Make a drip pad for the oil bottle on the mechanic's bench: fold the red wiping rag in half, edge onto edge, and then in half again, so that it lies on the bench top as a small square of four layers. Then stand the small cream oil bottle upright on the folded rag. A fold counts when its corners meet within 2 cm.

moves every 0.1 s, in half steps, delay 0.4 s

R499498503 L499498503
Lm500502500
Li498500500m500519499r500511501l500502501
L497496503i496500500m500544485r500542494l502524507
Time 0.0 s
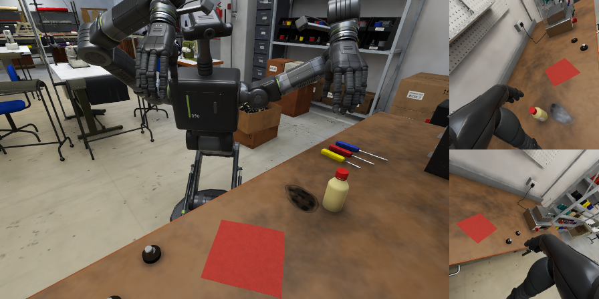C530 R461537388500600500489500401096t515488623i521606624m504606625r487607622l472604602e396520442 L563546390500600500511500599096t515512623i521394624m504394625r487393622l472396602e601532475

Li495500500m502555462r502563467l506554496
Lm502541456r503551448l507561468
Li498500500m502518469l505539455
Ll501512464
Lm500501494l500500486
Lm500500495r500499495l501500495
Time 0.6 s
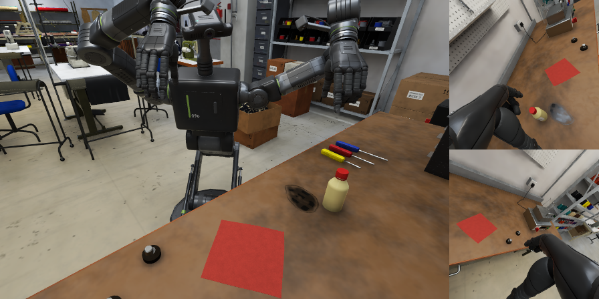C530 R462537388500600500489500401096t515488623i521606624m504606625r487607622l472604602e397520442 L563546390500600500511500599073t515512623i516395624m505452591r489457591l477450598e601532475

Rm500498500 Ll501499497
Ri498500500m500481499r500489501l500498501 Lr500500498l501500498
R497498503i496500500m500456485r500458494l502476507 Lr500500499l500499499
Ri495500500m502445462r502437467l506446496
Rm502459456r503449447l507439468 Ll500499499
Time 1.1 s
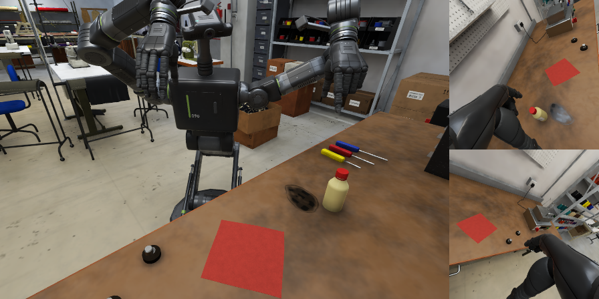C530 R462537388500600500489500401096t515488623i521606624m504606625r487607622l472604602e397520442 L563546390500600500511500599072t515512623i516395624m506456574r490460567l479462561e601532475

Ri498500500m502482469r502477457l505461455
Rl501488464
Rm500499494r500500496l500500486
Rm500500495r500500498l501500496
Rr500500498l501500498
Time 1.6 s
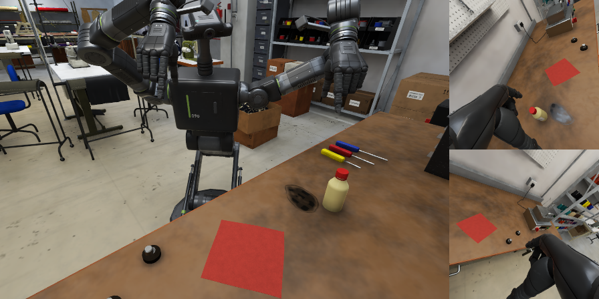C530 R461537388500600500489500401071t515488623i516604624m506544581r490540574l479538577e396520442 L563546390500600500511500599072t515512623i516394624m506456574r490460566l479461560e601532475

Rr500500498 L501498502
Rr500500498 L506498504498498501500
Rr500500498l500501499 L513498506497494503500e506506511
L518498508498494505500e506506517
Rr500500498l500501499 L521498509498492505500e507508519
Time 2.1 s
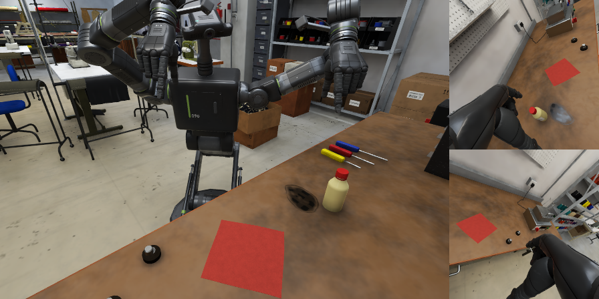C530 R461537388500600500489500401072t515488623i516605624m506544574r490540569l479538561e396520442 L563546390500600500511500599072t515512623i516394624m506456574r490460566l479461560e601532475

L525500510497490508500e510514520
L528500511497490510500e511516524
L532502511495490510500e514520525
L535506513496488512500e514524527
L535510514496488512500e514528527
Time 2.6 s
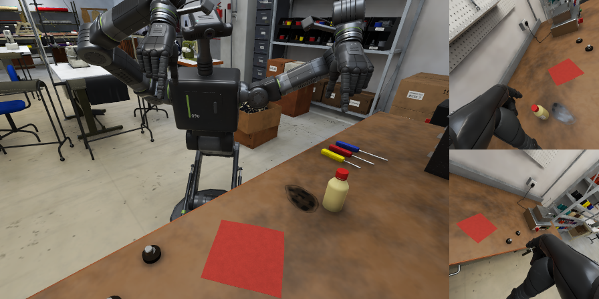C530 R461538388500600500489500401072t515488623i516605624m506544574r490540566l479539560e396520442 L568546391495600498504502600072t515512623i515394624m506456574r490460566l479461560e603535479

L533512513497488514500e514532525
L531514510496488517500e514532525
L529516508496490518500e515538522
L524520506496490518500e515542518
L518524504496492518500e514544514
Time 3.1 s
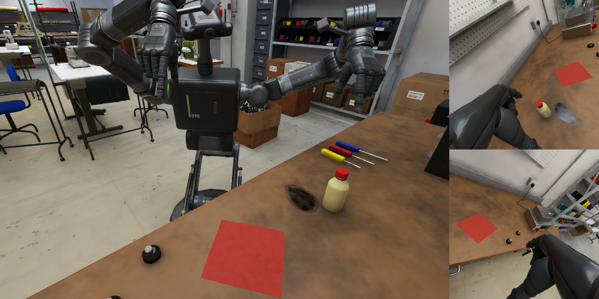C530 R461538388500600500489500401072t515488623i516605624m506544574r490540566l479539560e396520442 L576549394485599494494506600072t515512623i515394624m506456574r490460566l479461560e607541485

L511524500496494518500e512544510
L503524497497496520500
L497524493497496520500e509546496
L489524489497498520500e508544493
L482522486496500518500e507542489
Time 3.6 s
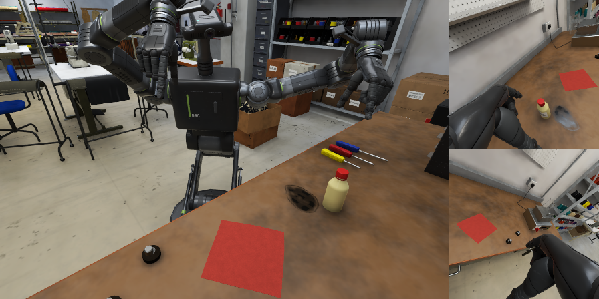C530 R461537388500600500489500401072t515488623i516605624m506544574r490540566l479539560e396520442 L582555394469594488485507599072t515512623i515394624m506456574r490460566l479461560e610551489

L475518484496502518500e504538483
L468516482497504516500e503532480
L463512480497506516500e503532473
L458506479497506514500e502524471
L456504480498508511500e499518470
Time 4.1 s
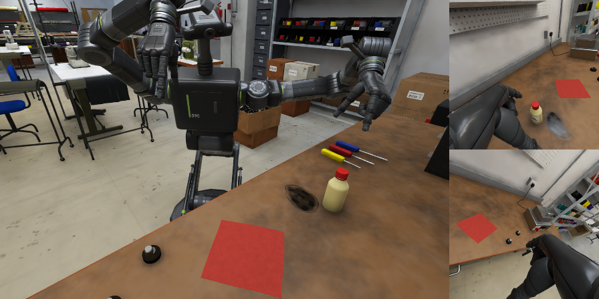C530 R461537388500600500489500401072t515488623i516605624m506544574r490540566l479539560e396520442 L579561391453587485483507598072t515512623i515394624m506456574r490460566l479461560e612562487

L452500482497508510500e498510473
L452498482497508508500e498508473
L453494483498506507500
L455492487498506505500
L458492490497506503500e495500474
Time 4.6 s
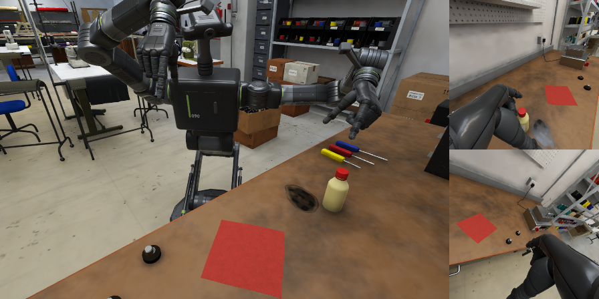C530 R461538388500600500489500401072t515488623i516605624m506544574r490540566l479539560e396520442 L567563385441580487489508599072t515512623i515394624m506456574r490460566l479461560e612568480

L460492491499506503500e495498476
Re501496502 L463490493499506503500e496488482
L467490493498504501500e496490484
Re503500501 L471488496496504500500e498488488
L473492497e497492486
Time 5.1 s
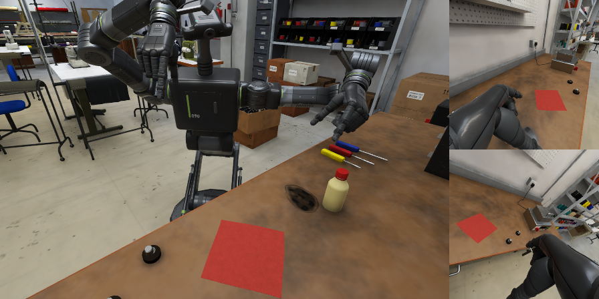C530 R462537388500600500489500401072t515488623i516605624m506544574r490540566l479539560e396519442 L557562381438578489493509599072t515512623i515394624m506456574r490460566l479461560e611569473

L480492499498502501500e496494491
Re503498501 L485494499500502500500e498494494
Re505504496 L490494502
L494494502
hold
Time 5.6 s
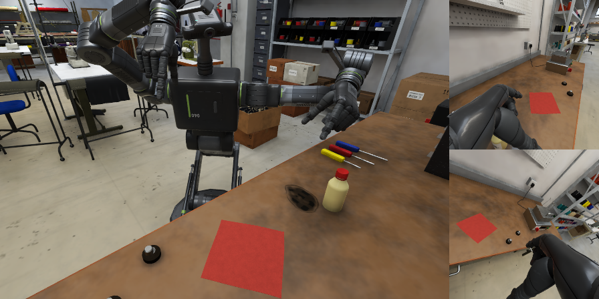C530 R461537388500600500489500401072t515488623i516605624m506544574r490540566l479539560e396519442 L550560380437577490496510599072t515512623i515394624m506456574r490460566l479461560e610566469

hold
hold
hold
hold
hold
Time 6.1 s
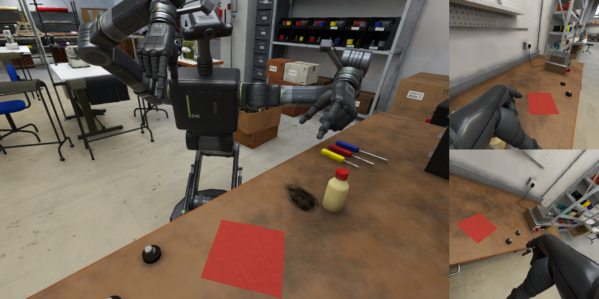C530 R461537388500600500489500401072t515488623i516605624m506544574r490540566l479539560e396519442 L550560380438577490497510599072t515512623i515394624m506456574r490460566l479461560e610566469

L495496504
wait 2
L499496503
hold
Rt500501500i500499500 Lt500499500i500501500
R494508496499498498500t500506502i500494502 L489502493501498497500t500498501i500502501
R488522485496496495500t500512501i500489501 L478510481503492492500t500496501i500503501
R482536475495494491500t500515501i500485501 L462522463507486485500t500498501i500501501e484480453
R479542472495492491500i500488500 L448530447509480479500t500499500e473470435
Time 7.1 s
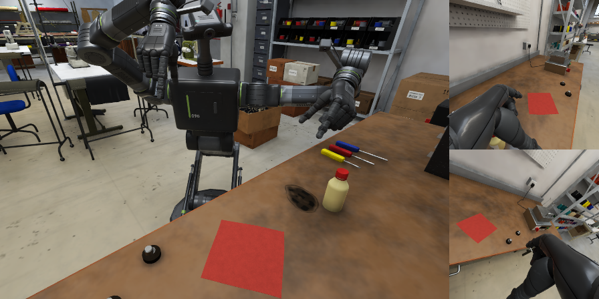C530 R461537388500600500489500401071t515488623i516605624m506544574r490540566l479539560e396519442 L549559380438577490497510599071t515512623i516395624m506456574r490460566l479461560e610566469

R477548466494492489500t500510500i500496500e476518494 L438538438512476474500e463462420
R475556462491490488500t500505500i500495500e456554486 L437542434512474474500
R474562459491490486500t500505500i500495500r500501500 L436542432511474472500
R470562456491488486500t500499500i499500500 L433540429511474472500
R470562456491488486500t500501500i500499500 L433542429511474472500
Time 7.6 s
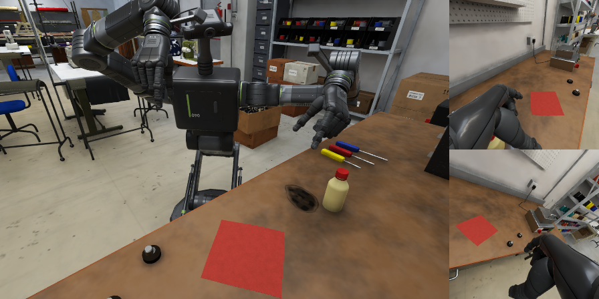C530 R458546381506600497495497400046t515505625i516588626m506544574r490540566l479539560e388525441 L540566369450586489485504599066t515509624i516399625m506456574r490460566l479461560e605560456

R471564457491488486500t500510499i500489499m500500498r500500498l500500498 L435540430512474474500
R473566457491490486500t500501500i500498500m501500500r500499500l501500500 L437540434513474472500
R472566455491490486500m500500501r500500501 L441538439513474472500e384474420
R472566455491488486500r500500501l500500501 L448536447511474472500e385480432
R470564456491488486500 L455532455512474474500e385484445
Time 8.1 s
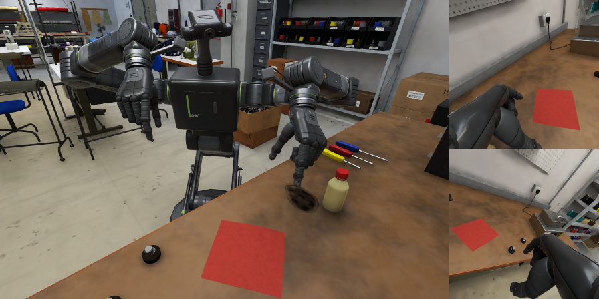C530 R452563369517598490504489401037t515510625i515583625m506544574r490540566l479539559e377542438 L525578351473596490464500593067t515509624i516399625m506456574r490460566l479461560e586552432

R471564457491490486500 L458540456509478478500
R474562459491490486500 L457552454505486485500
R477556462491490488500 L466570461502494493500
R480550465492492490500 L480582475
R485540471493494492500e494530502 L492574490
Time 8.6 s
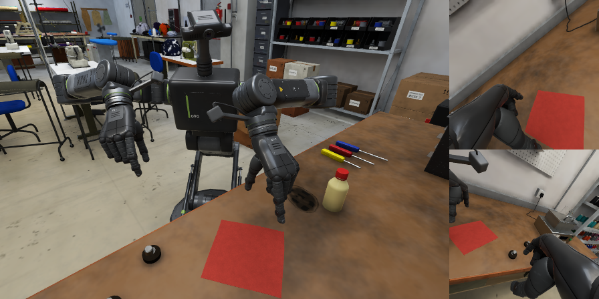C530 R446578358529595486511482402039t515509625i515584626m506544575r490540566l479539560e369557438 L514587339495600497446500584067t515509624i516399625m506456574r490460566l479461560e558548415

R490532478493496494500 L500560500
R493518488496496495500 L501532504
R497508497 L501512504500500500500
hold
hold
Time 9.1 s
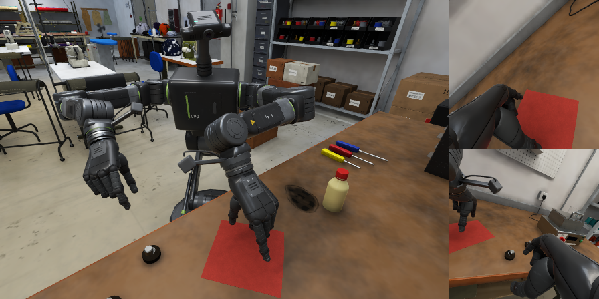C530 R441592348538591482517474405039t515509625i515584626m506544575r490540566l478539560e366567439 L508606331501600499442501582067t515509624i516399625m506456574r490460566l479461560e549557411

L501498502
hold
hold
R501496504 L503498501
R503494503
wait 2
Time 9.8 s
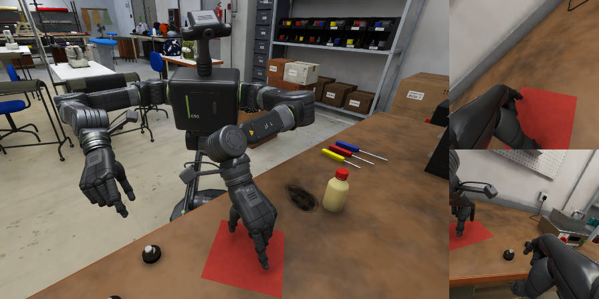C530 R440593348540590482517473405039t515509625i515584626m506544575r490540566l478539560e366568439 L508608331501600499442501582067t515509624i516399625m506456574r490460566l479461560e549558410

hold
L501498502
L501502504
L503508503
L503510503
L503510503
L501510504
L501510504
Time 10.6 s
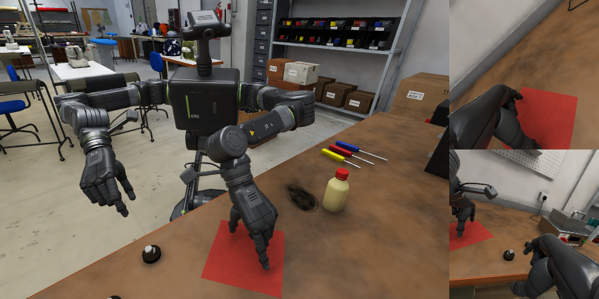C530 R441593348540590482517473405039t515509625i515584626m506544575r490540566l478539560e366568439 L509609331501600499442501582067t515509624i516399625m506456574r490460566l479461560e550558410

L501510502
L501510502
L501510502
L501498502
hold
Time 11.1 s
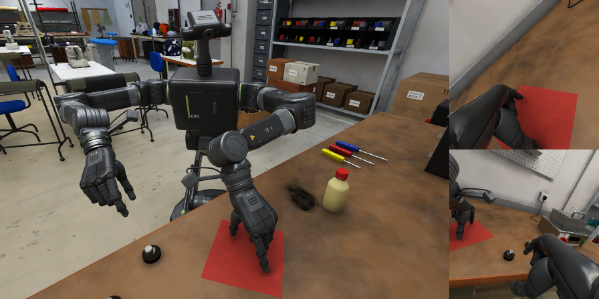C530 R441593348540590482517473405039t515509625i515584626m506544575r490540566l478539560e366568439 L509612331501600499442501582067t515509624i516399625m506456574r490460566l479461560e550560410

hold
hold
hold
hold
L501502502
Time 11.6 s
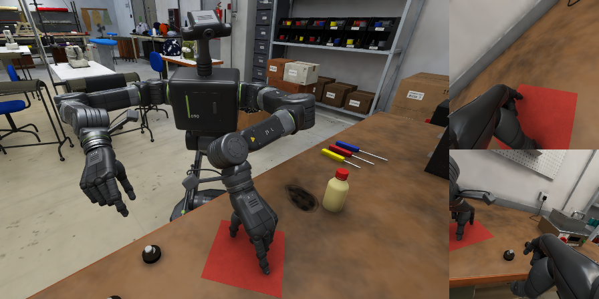C530 R441593348540590482517473405039t515509625i515584626m506544575r490540566l478539560e366568439 L509612331500600499442501582067t515510623i516399625m506456574r490460566l479461560e550560410

L501504502
hold
L500504504t501498500
L490504514500510500500t501497500i499498499
L481504524499522498500t501496500
L474504533499532498500
L472504538500536500500i500497499
L469506542500538500500t500500501i500497499
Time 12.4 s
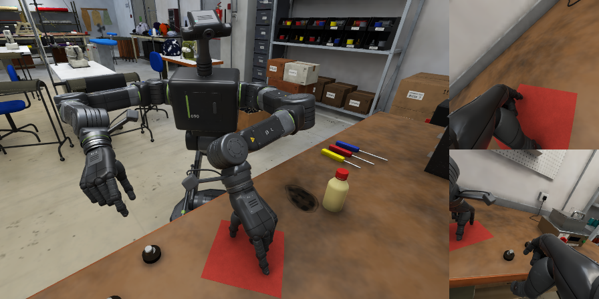C530 R441593348540590482517473405039t515509625i515584626m506544575r490540566l478539560e366568439 L508612332500600499444501583065t515508623i515398625m506456574r490460566l479461560e551560410

L467506542500542500500t500500501
L464506546499542498500e528498511
L464506548499542498500t500501500e525498510
L464506548498540501500e522500509
L466508547498536501500t501502499
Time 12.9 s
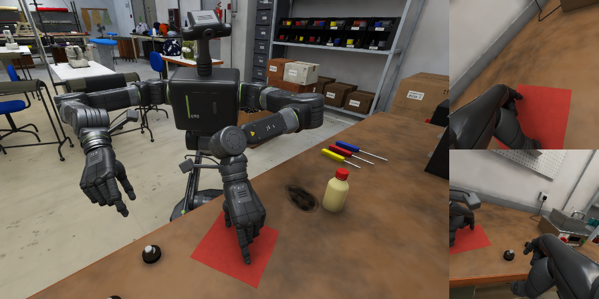C530 R441593348540590482517473405039t515509625i515584626m506544575r490540566l478539560e366568439 L500612341500600499475501597061t515504624i515399625m506456574r490460566l479461560e558560413

L468508544500530500500
L469508542500524500500t502501500
L472506538500514500500t503501500
L477504534498506501500
L483500523t504501500i501498499
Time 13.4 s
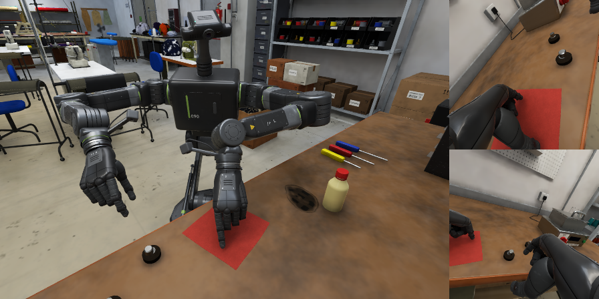C530 R441593348540590482517473405039t515509625i515584626m506544575r490540566l478539560e366568439 L492612352500600499505501600062t514505624i515399625m506456574r490460566l479461560e563559415

L492492512
L496480506
L497466508t501501500i500497499
L493462511t498503500
L492468514t498503500
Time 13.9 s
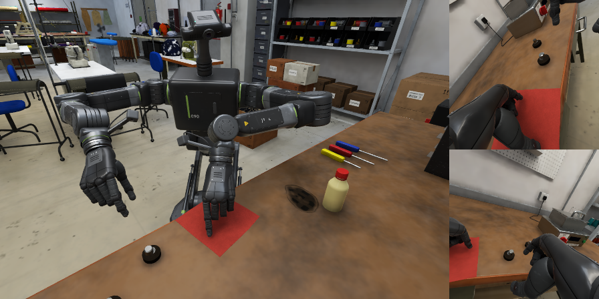C530 R441593348540590482517473405039t515509625i515584626m506544575r490540566l478539560e366568439 L488612357500600499509501600062t517506624i516400626m506456574r490460566l479461560e563559415

L493480509t498503500
Lt499501500
L501498502
hold
hold
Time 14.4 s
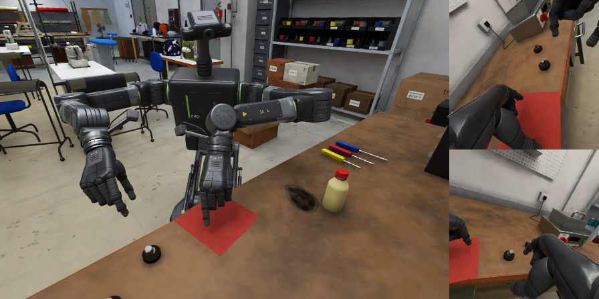C530 R441593348540590482517473405039t515509625i515584626m506544575r490540566l478539560e366568439 L486605359500600499509501600066t516510624i516400626m506456574r490460566l479461560e563556415

L508504499500488500500e493494498
L516510496500476500500
L519514495499468498500
L518516496499468498500
L513518495500478500500
L508520499500490500500
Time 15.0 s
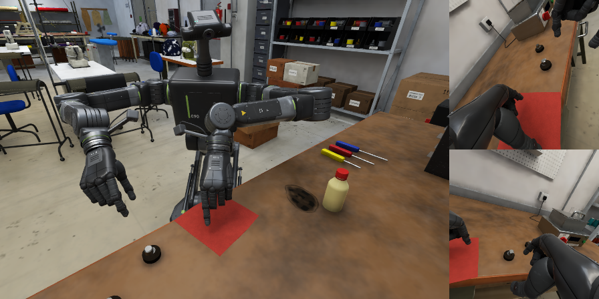C530 R441593348540590482517473405039t515509625i515584626m506544575r490540566l478539560e366568439 L488606358500600499499501600066t515509624i515400626m506456574r490460566l479461560e562555415

L506522500500496500500
L503520501500500500500
L499514503500512500500
L497506508500526500500
L495506510500532500500
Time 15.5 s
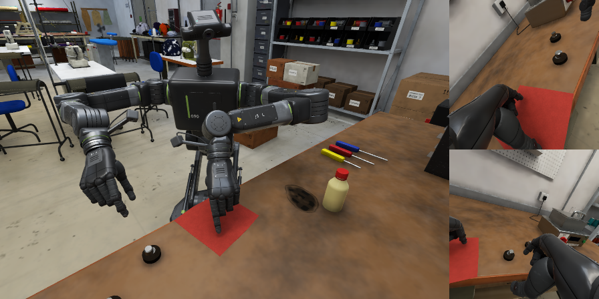C530 R441593348540590482517473405039t515509625i515584626m506544575r490540566l478539560e366568439 L491612357500600499485501599066t515509624i515400626m506456574r490460566l479461560e560558414

L495506510499532498500i500496499e520504507
L495506510497522499500e510500505
L497506508
L500500506
L500492506500500500500t499500500i500501500
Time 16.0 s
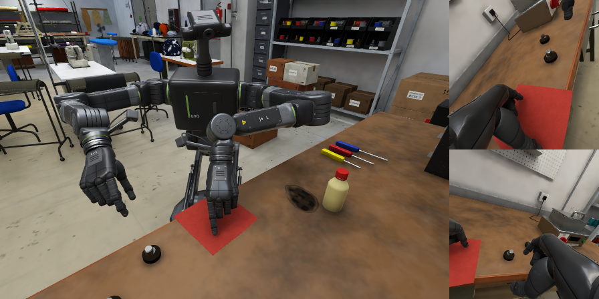C530 R441593348540590482517473405039t515509625i515584626m506544575r490540566l478539560e366568439 L489612358500600499504501600067t516510624i515399625m506456574r490460566l479461560e564559415

L500480506
L497468508
L493464511
L490466514
L493478509
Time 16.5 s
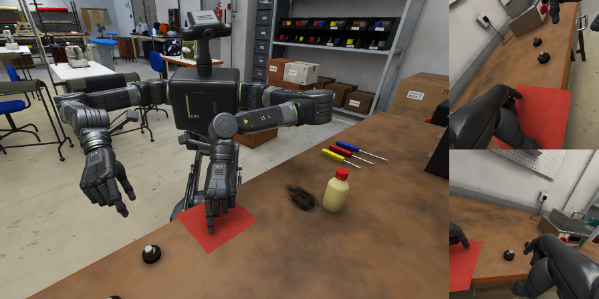C530 R441593348540590482517473405039t515509625i515584626m506544575r490540566l478539560e366568439 L489611359500600499508501600068t515510624i515397625m506456574r490460566l479461560e564558416

hold
L501498502
hold
hold
hold
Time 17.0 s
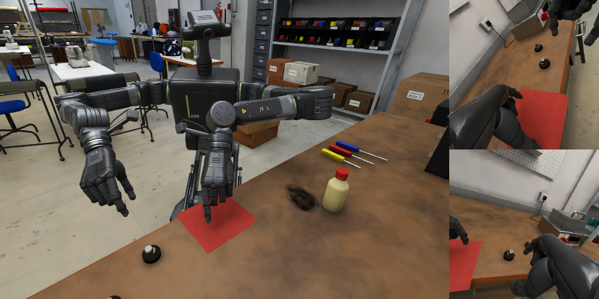C530 R441593348540590482517473405039t515509625i515584626m506544575r490540566l478539560e366568439 L487605361500600499508501600068t515510624i515397624m506456574r490460566l479461560e564555416

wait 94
Rt500504500i500498500 L502498510495496504500t500494501i499507501
Ri500497500m500500499 L504496522491492510500t500488501i499513501
Rt500512499i501489499m500500497r500500498l501500498 L507496536486486514500t500486501i500515501
R504498505t500501500i500499500m501500500r500500499l501500500 L508498544485480516500t500489500i500512500e526504512
R518506513499500498500i500501500m500500501r500500501 L510500550482476520500t500490500i500510500e524504512
R534516521500500496500r500500501l500500501 L508500550482476520500t500497500i500504500
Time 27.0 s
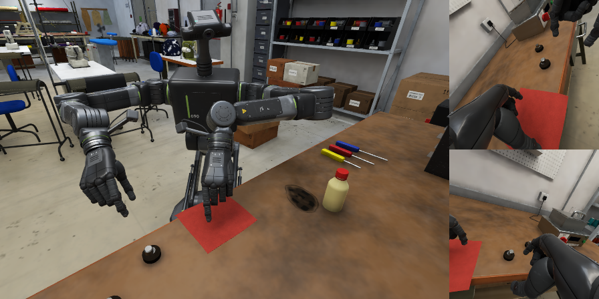C530 R441593348540590482517473405036t515512625i515582626m506544574r490540566l478539560e366568439 L487605363497600496505504600059t515504625i515404625m506456574r490460566l479461560e565556417

R555528533502498495500 L509498552480476520500t500497500i500503500
R571538542502498493500 L509500552480476520500t500498500
R576544544496496491500 L508502544479478519500
R571546542493496488500 L506508534476482515500t500498500
R548546531484496485500 L504520526471490509500i500503500
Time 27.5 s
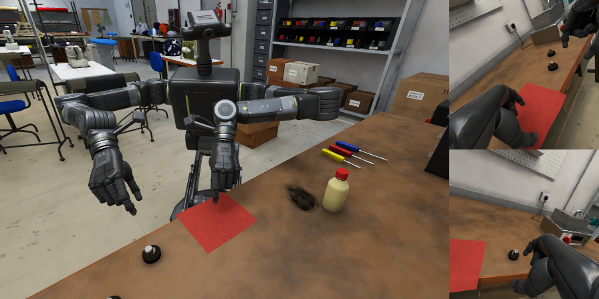C530 R449597352542589483517474405034t515513625i515580625m506544574r490540566l479539560e367570439 L489605375482595476481521596039t515491625i515418625m506456574r490460566l479461560e572558419

R524542519472496483500 L501530521466500500500t501494499i501508499m500500498r500500498l500500498e488528490
R507542512466496483500 L501536515464504494500t500501500i501500500m500500501r499500500l500501500e482530487
R502536510463496486500 L501534508463502493500t500500499i500497500m500500501r500500501e477534485
R503530507464496490500e504608539 L500530506465500492500t500501500r500500501l500500501e473536485
R505524507465498492500e527632548 L500524506467500491500e470530483
